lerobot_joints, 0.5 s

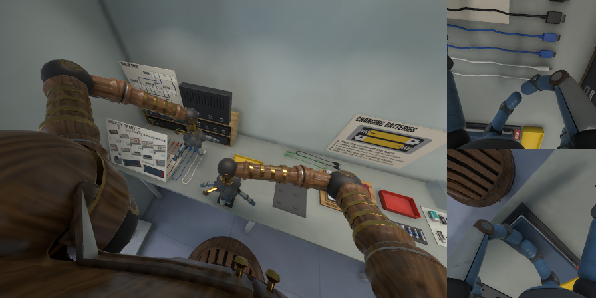R joints 14 59 -104 114 57 -92 104, 399 116 44, -1 -1 -100, 100 0 -1, 5, tips 0 -12 163, 146 0 157, 0 12 162, -146 0 157. L joints 57 99 -127 108 87 -52 -81, 594 382 78, -1 0 -100, 64 77 -1, 7, tips 0 13 163, 146 0 158, 0 -13 163, -146 0 158. Torso joints 401. Base. Head 20 52. Camera 108 29 839, 58 21 -79, 34 -94 0
{"right_j1.pos": 14.0, "right_j2.pos": 59.4, "right_j3.pos": -103.7, "right_j4.pos": 114.0, "right_j5.pos": 56.9, "right_j6.pos": -91.5, "right_j7.pos": 103.6, "right_grip.pos": 2, "right_thumb_x.pos": 0.0, "right_thumb_y.pos": -12.3, "right_thumb_z.pos": 163.0, "right_index_x.pos": 146.3, "right_index_y.pos": 0.1, "right_index_z.pos": 156.9, "right_middle_x.pos": 0.2, "right_middle_y.pos": 12.1, "right_middle_z.pos": 162.4, "right_ring_x.pos": -146.0, "right_ring_y.pos": 0.1, "right_ring_z.pos": 157.4, "left_j1.pos": 57.2, "left_j2.pos": 98.6, "left_j3.pos": -127.4, "left_j4.pos": 108.2, "left_j5.pos": 86.9, "left_j6.pos": -52.0, "left_j7.pos": -81.0, "left_grip.pos": 3, "left_thumb_x.pos": 0.0, "left_thumb_y.pos": 12.9, "left_thumb_z.pos": 162.7, "left_index_x.pos": 145.7, "left_index_y.pos": 0.0, "left_index_z.pos": 157.5, "left_middle_x.pos": -0.3, "left_middle_y.pos": -13.5, "left_middle_z.pos": 162.9, "left_ring_x.pos": -145.8, "left_ring_y.pos": 0.0, "left_ring_z.pos": 157.8, "t1.pos": 401.2, "forward.pos": 0.0, "left.pos": 0.0, "turn_left.pos": 0.0, "pan.pos": 20.0, "tilt.pos": 51.6}

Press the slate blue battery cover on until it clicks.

{"right_j1.pos": 14.2, "right_j2.pos": 58.9, "right_j3.pos": -104.3, "right_j4.pos": 113.4, "right_j5.pos": 56.2, "right_j6.pos": -90.9, "right_j7.pos": 103.1, "right_grip.pos": 3, "right_thumb_x.pos": 0.0, "right_thumb_y.pos": -12.1, "right_thumb_z.pos": 163.2, "right_index_x.pos": 146.2, "right_index_y.pos": 0.1, "right_index_z.pos": 157.0, "right_middle_x.pos": 0.2, "right_middle_y.pos": 12.4, "right_middle_z.pos": 162.6, "right_ring_x.pos": -145.5, "right_ring_y.pos": 0.1, "right_ring_z.pos": 157.5, "left_j1.pos": 57.2, "left_j2.pos": 98.6, "left_j3.pos": -127.4, "left_j4.pos": 108.1, "left_j5.pos": 86.9, "left_j6.pos": -52.0, "left_j7.pos": -81.1, "left_grip.pos": 4, "left_thumb_x.pos": 0.0, "left_thumb_y.pos": 13.0, "left_thumb_z.pos": 162.7, "left_index_x.pos": 145.6, "left_index_y.pos": 0.0, "left_index_z.pos": 157.7, "left_middle_x.pos": -0.3, "left_middle_y.pos": -13.6, "left_middle_z.pos": 162.9, "left_ring_x.pos": -144.9, "left_ring_y.pos": 0.0, "left_ring_z.pos": 158.4, "t1.pos": 401.1, "forward.pos": 0.0, "left.pos": 0.0, "turn_left.pos": 0.0, "pan.pos": 19.9, "tilt.pos": 51.6}
